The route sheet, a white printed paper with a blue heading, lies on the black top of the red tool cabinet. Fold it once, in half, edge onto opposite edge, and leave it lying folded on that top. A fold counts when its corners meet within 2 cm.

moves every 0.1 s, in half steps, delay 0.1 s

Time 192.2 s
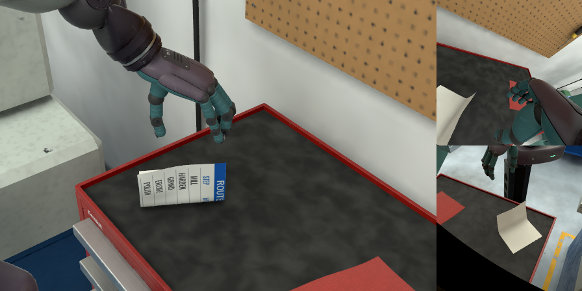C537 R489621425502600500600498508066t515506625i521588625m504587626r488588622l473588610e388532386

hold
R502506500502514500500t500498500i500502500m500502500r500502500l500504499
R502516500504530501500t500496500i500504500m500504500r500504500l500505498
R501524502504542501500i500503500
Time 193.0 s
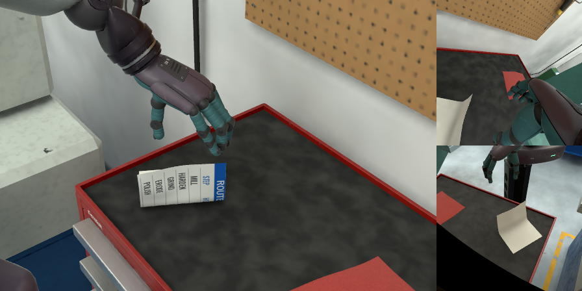C537 R489626427501600503597499477077t515501625i521592625m504593626r488593621l473592608e384541400

R500526510503546503500t500497500i500503500m500503500r500503500l499505498
R502526511503546503500
R502528511504546501500t500497500i500503500m500503500r500503500l499506498
R501526513506546501500
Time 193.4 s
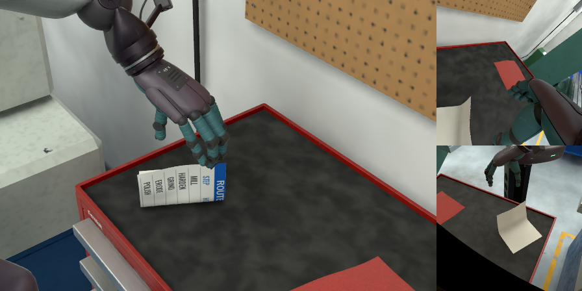C537 R489630429501600504587501451083t515498625i521596626m504596626r488597621l473595607e382550412

R499526514506544501500t500497500i500503500m500503500r500503500l500504498
R499526514506544501500l500502499
R501526515503544503500t500497500i500503500m500503500r500503500l500502499
R500526516503546503500
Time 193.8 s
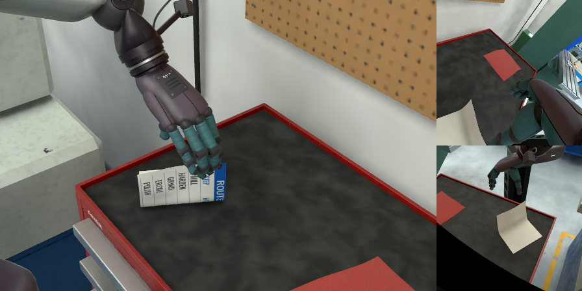C537 R489634431502600507573503432089t515494625i521599625m504598626r488599622l472599605e383559420

R502526517503546503500t500498500i500503500m500503500r500503500l500502499
R500526518504546501500l500502499
R500526518506546501500t500498499i500502499m500503499r500503500l500502499
R499526520506544501500i500501500
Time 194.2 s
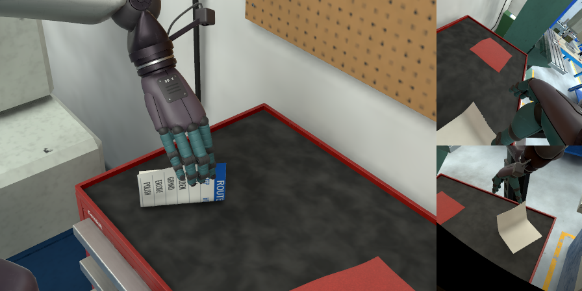C537 R489640435504600508549505413096t515492624i521603625m504602626r488603622l472602604e388567428

R499526520505544503500t500497499i500503499m500503500r500503500l500502499
R499526522503544503500
R498526524501544502500i500501500r500501500
R498530534494530499500i500499500r500499500
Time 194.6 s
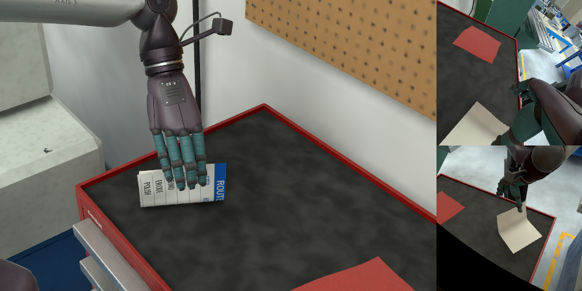C537 R488644439505599510527508404096t515489623i521605624m504605625r488606622l472603603e393573433

R496536542484516498500
R495542548472504495500
R495542548464500496500i500503499
R494542544462500495500
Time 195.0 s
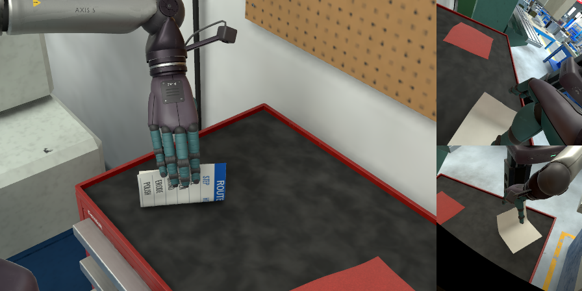C537 R488650446507600501514500401096t515489623i521600626m504605625r488605622l472604603e398582438

R495538538466500496500i500505499r500501500
R496536534470500497500e528576519
R496532532472500495500t500501501i500501500m500499500r500499500l500499501e529570515
R497532530472500495500
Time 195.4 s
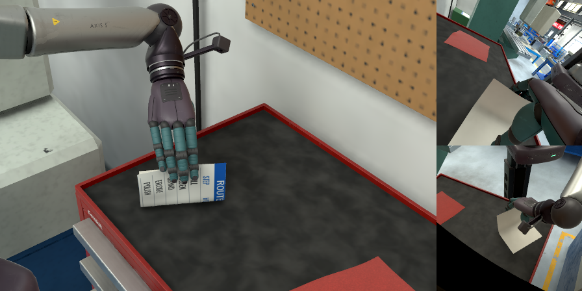C537 R487657453510597477513476404096t515489623i521605624m504605625r488606622l472604603e403595442

R495530528476500496500t500503501i500497501m500497500r500497500l500498501
R497526522480500497500t500504501i500499500m500498500r500494500l500496502
R498520516486500499500t500502501i500498500m500496500r500497500l500499500
R499514512490500500500t500504501i500501500m500499500r500496500l500498501
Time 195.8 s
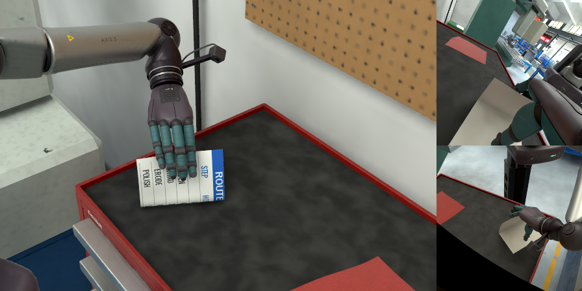C537 R486662457512592463513462408094t515492624i521600626m504603625r488601622l472600604e408605444

R500512510492500500500t500508502i500501500m500499500l500499501
R500512508492500500500t500503500i500501499m500497500
R501512506492500500500t500501499i500500499m500495500r500498500l500497501
R499512506494500499500t500499499i500498499r500498500
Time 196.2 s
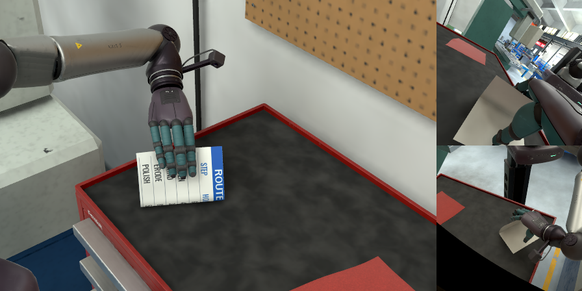C537 R486664459513590458512457411086t515498625i521598626m504600625r488598622l472599605e412609445

R499512506494500499500t500502499i500497499m500495500r500496500l500498501
R499512506494500499500t500503500i500496500l500498501
R501512504t500503500i500499500m500499500r500495500l500496502e522506501
R501512504496500501500t500509501i500496501m500497500r500495500l500495502
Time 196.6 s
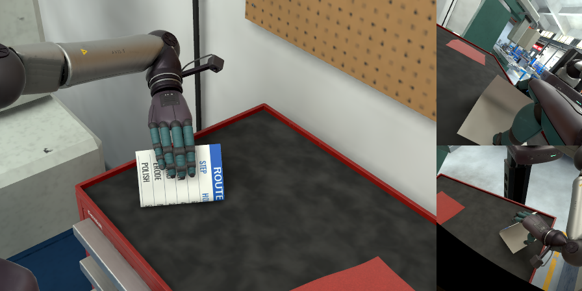C537 R486667461513588455512453413080t515499624i521595625m504594625r488594622l472595607e414613445

R499510504496500499500t500502500i500499500m500499500r500496500e533472502
R500508502498500500500t500505500i500496500m500498500r500497500l501497501e527472500
R499506504t500501500m500495500r500497500l501497501e518478500
R500508502504500501500t500502500i500496500e509494498
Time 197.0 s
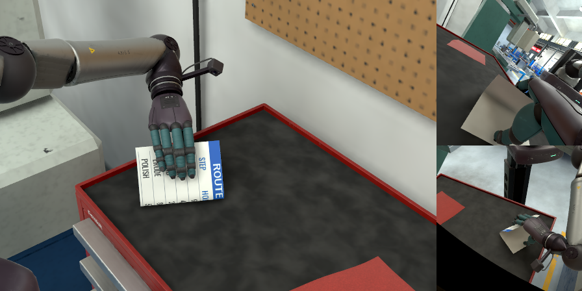C537 R486668461513587453512451413074t515504625i521592626m504593625r488589622l472591608e419610445

R500508502t500502500i500496500m500495500r500496500l500496500
R500506500508500502500i500496500m500495500
R500506500508500502500t500502500i500496500m500495500r500496500l500496500
R500508500510500500500t500502500i500496500m500496500
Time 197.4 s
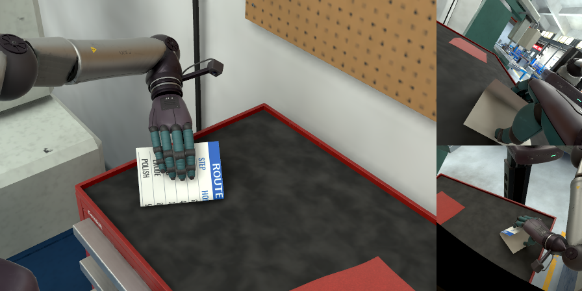C537 R486670462513589456512454412063t515508625i521587626m504585625r488585622l473586609e420609445

R500508500512500501500t500502500i500496500m500495500r500496500l500497500
R500508498514500501500t500503500i500496500
R501508496514500503500t500503500i500495500m500496500r500496500l500497500
R501508496516500504500t500499500i500499500m500499500r500496500l500497500
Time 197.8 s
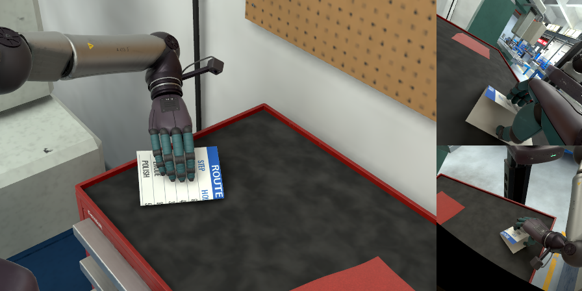C537 R485671463512592462512461409052t515513625i521582626m504580625r488581622l473582609e418606445

R501508496518500502500t500505499i500497499m500497499r500494500l500494500
R499508496526500504500t501510498i500494499m500495499r500494500l500494500
R499510496534500504500t501514498i500492499m500494499
R501508494536500504500t501512499i500493500m500495500r500496500l500497500
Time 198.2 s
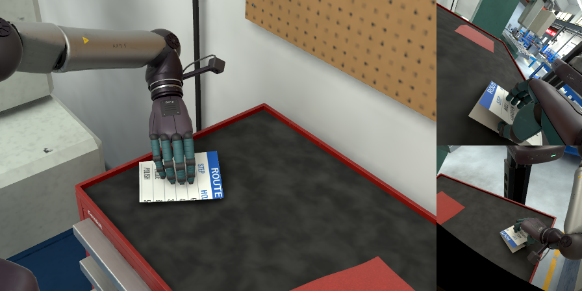C537 R485673463511596474513473405039t515521623i521576625m504575625r488574622l473576609e415601444

R499506494532500504500t500509499i500493500m500495500r500496500l500496500
R501502494522500503500t500503500m500496500r500495500l500495500
Rm500496500r500494500l500494500
R500500498t500498501i500498500l500495500
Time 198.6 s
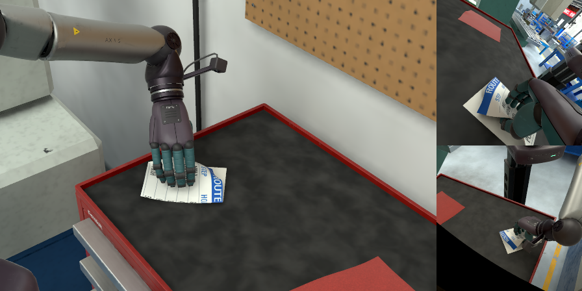C537 R485674463508599491513490401024t516530623i521569625m504569624r488569622l473571609e412592443

Rm500498500r500496500l500496500
Rt500497501l500497500
Rm500499500r500498500
hold
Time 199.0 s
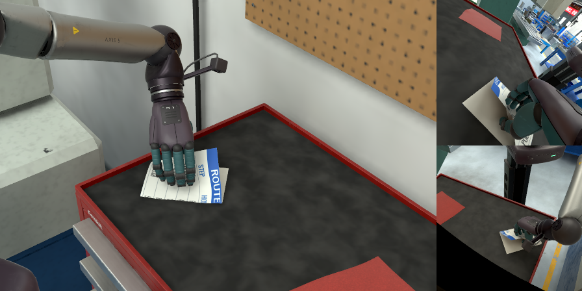C537 R485674463508599492514491401025t516528624i521568625m504567624r488564622l473565609e411592443

Rt500499500r500499500l500499500
hold
R502498499500502500500t500499500
R504498499502512500500t500498501i500501501m500502501r499503500l500503500
R506498501504522501500t500495501i500504501m500505501r499508500l500509500
R508498502506528499500t500495500i500504500m500506500r500510500l500510500
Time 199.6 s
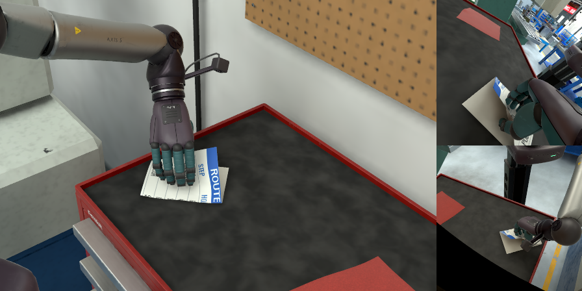C537 R486674463508599492510491401028t515525624i521569625m504567625r487565622l472566609e412592443

R508498502508528500500t500495500i500505500m500506500r500509500l500509500
R508498502508528500500r500505500
R506498501504526501500
R504500501493516502500
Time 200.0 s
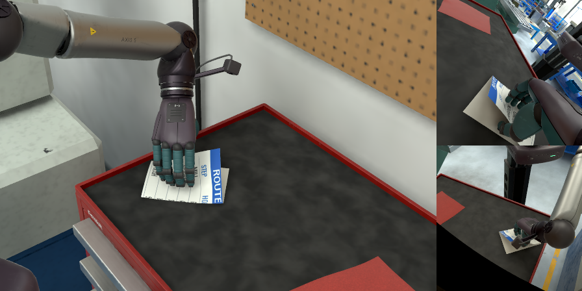C537 R487673464507600495493495400039t515520625i521574626m504574625r487575622l472577609e418592443

R502502500489508504500
R502502500489502502500
hold
Rt500499500
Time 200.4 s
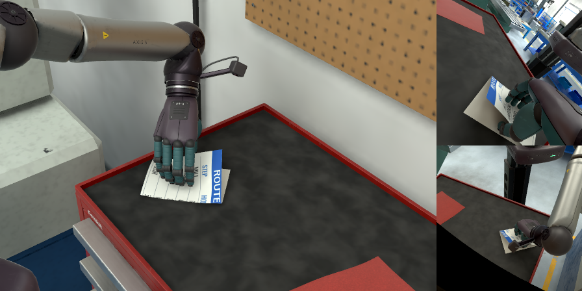C537 R487673465505599489487490401040t515520625i521574626m504574625r487575622l472577609e422595443

hold
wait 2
R501504496504500499500
R499506496509498496500t500499500
R499508496512498495500
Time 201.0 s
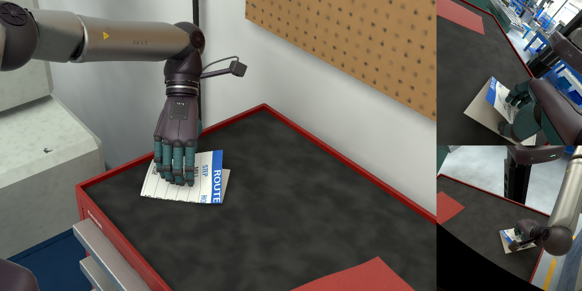C537 R487674465506599490487491401040t514520624i521574626m504574625r487575622l472577609e423595444

R499508496512498493500t501496500i500502500m500502500r500502500l500502500
R499506494t501495500
Rt501492500i500504500m500505500r500504500l500504500
R500504492
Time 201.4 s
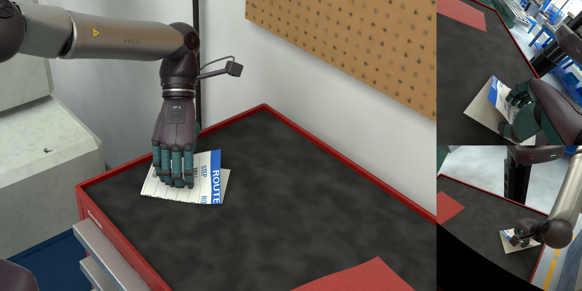C537 R487674464510599496488498401041t515519624i521576626m504575625r487576622l472579609e419592443

R500504492t501489501i500505500m499509501r500506500l500505500
R500504490m499508501r500506500
R500504490502500500500t500489500i500505500m499510501r500509500l500504500
R500504490t500490500m500509501r500508500l500503500
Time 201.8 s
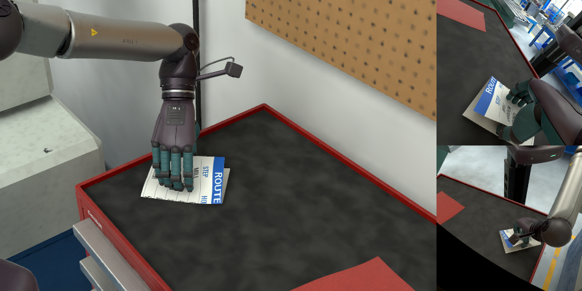C537 R487674463510599496488498401052t515514624i521581626m504580625r487580621l472584609e418592443

R498504489t500489499i500504500m500511500r500509500l500504500
R498504489t500496500i500504500m500510501
R498502489t500501500i500505499m500510500r500506499l501501500
R498502489r500503499l501502499
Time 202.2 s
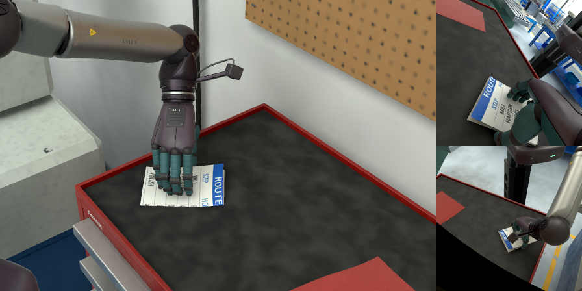C537 R487674462509600497488498401071t515502624i521587626m504589625r487591622l472589609e417591443

Ri500502500r500498500
R499502494i500500501m501502501r500496501
Rt500502500m501500501
Ri500499500m500499501
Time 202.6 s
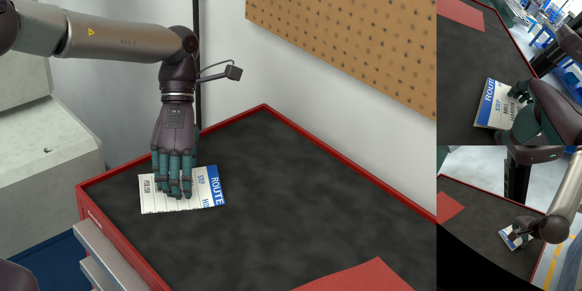C537 R487674461509600497488498401072t515504624i521589626m504594625r487590622l473591608e417590443

Rm500498501r500499500
Rm500497501
Rm500496501
R500502498502500499500m500496501
R500502498502498500500t500498500i500501500m500497501r500501500l500501500
R497496495505488505500
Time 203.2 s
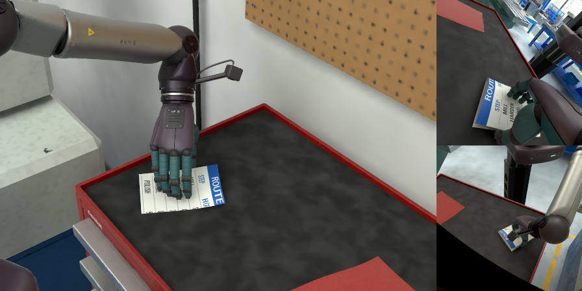C537 R487674461509599496488498401070t515505624i521589625m504592626r487589622l473591608e417590443

R494490490505476512500t500498500i500502500m500498500r500502500l500501500
R490486491504468511500r500502500l500501500
R489486493501466506500t500497500i500503500m500501499r500503500l500502499
R489486495495470503500m500502499
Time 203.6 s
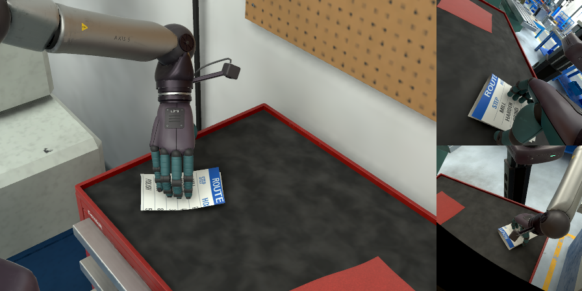C537 R486673460505600499498499400072t515503624i521590625m504590626r487591622l473592608e415587442

R492486492490474500500t500496500i500503500m500504500r500503500l499504498
R497484485488484499500
R500482482488492497500t500496500i500504500m500505500r500504500l499507497
R503482478488498497500
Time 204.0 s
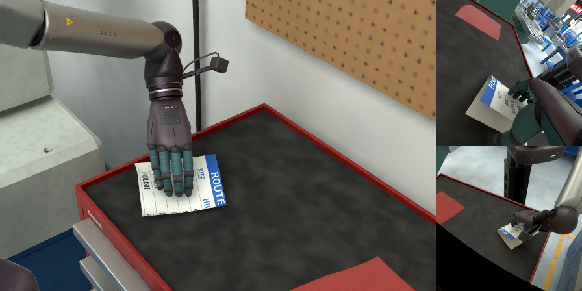C537 R484670459504600494515494401080t515499624i521594625m504594626r487594622l473592608e410585441

R504482476488500497500t500495500i500505500m500505500r500505500l500506497e491510502
R504482476486500499500i500504500m500504500r500504500l499505498
R504482476484500498500t500496500i500504500m500505500r500505500l499506497
R503484480480500497500t500496500i500504500m500505500r500505500l499506497
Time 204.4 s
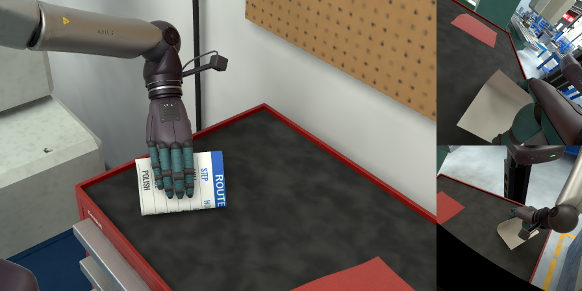C537 R485668455506599488515487402090t515494624i521600625m504599625r487600622l473597606e408586441

R504486482479500495500t500495499i500504499m500505500r500505500l500505497
R503490486476500496500t500495498i500505498m500506499r500506499l500505497
R503494488478500497500i500505498m500505499r500505498l500506496
R502500490478500497500t500494497i500509496m500505498r500505497
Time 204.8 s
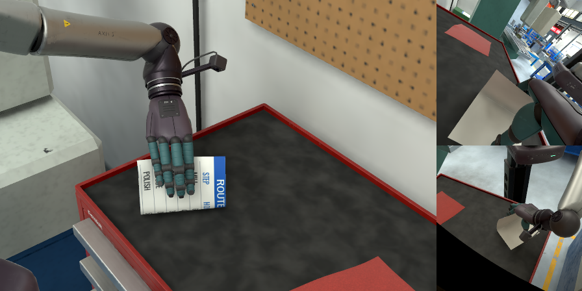C537 R485665452508596474515473405096t515488623i521603625m504607625r487607621l473602604e408589442

R501502494481500495500
R501502496484500496500
hold
hold
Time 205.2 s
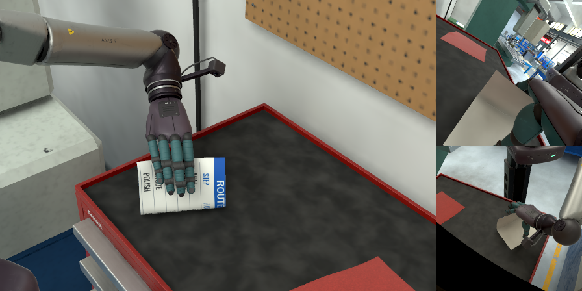C537 R485665451510593464514463408096t515483620i521608623m504611623r487611619l473603603e409595443

hold
R500504498490500500500
R500510502480502499500i500506497m500501499r500501500
R499514504472502497500
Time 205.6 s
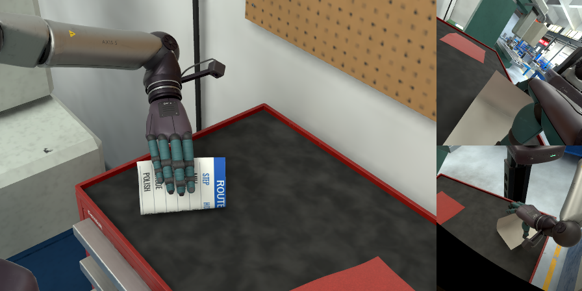C537 R485665450510591460514459410096t515483620i521608623m504611623r487611619l473604603e410596443

R501516506472500497500t500503502i501500500m500498501r500498502l499503498
R501510506480500497500t500504501i500495502m500498501r500491503l499498501
R499504506488500499500t500503501i500497501m500496502r500496502l499500500
R499504506492500500500t501504502i500498501m500499500r500494501l499499501
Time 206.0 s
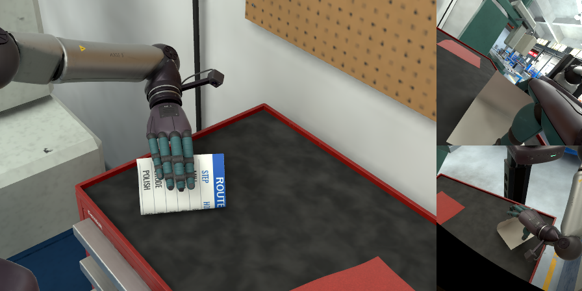C537 R485667452511584448513446417096t514486622i521605625m504609624r487606621l473601604e414605445

R498504508494500501500t501509503i500497501m500499500
R498504508494500499500t501514503i500495501m500498500
R499504504t500516504i500492502m500494502r500497500l500499500
R500502502496500499500t500513503i500492501m500493502r500494500l500496502
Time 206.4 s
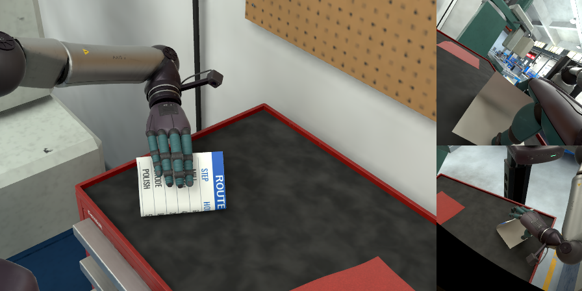C537 R485667453512583445513444418091t515497625i521599626m504607624r487603621l472601604e416607445

R499500504t500510501i500493500m500493501r500493500l500496502
R500502502498500501500
R500500502t500487498i500506499m500501500l501500500
R500500498498500500500t500486497m500499500r500502500
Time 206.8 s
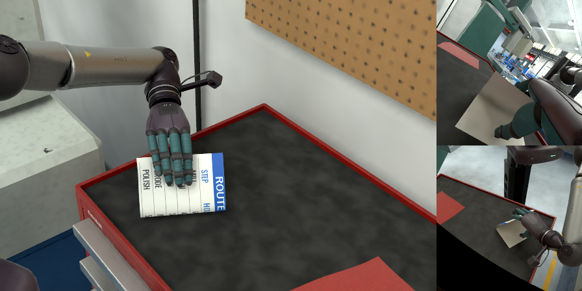C537 R485668454512582443513442419071t515509627i521591626m504599625r487596621l472597606e417609445

Ri500506499r500504500l500502499e539458499
Rt500493498r500503500
Rt500494499
Rt499494499
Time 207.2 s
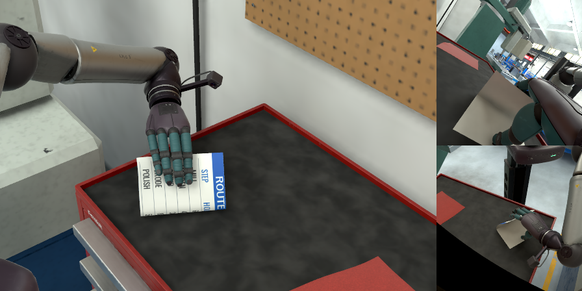C537 R485667454512581443512442420085t515499625i521599626m504599625r487599621l473598606e421604445

Rt500493499
R500500498
Rt500492499
R500500498t500492498
hold
